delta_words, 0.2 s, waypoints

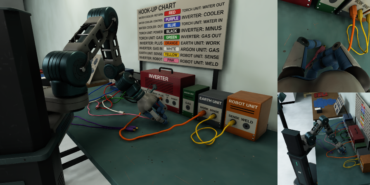R 115 370 794, 70 71 -5, -9 1 -100, 28, tips 0 -24 158, -13 0 129, 0 23 158, 23 0 97. Base. Camera 391, -1 28 96, 100 2 0

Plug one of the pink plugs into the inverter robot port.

R right 0 close 2t500500500i499500499m500500500r501500502 B500500500
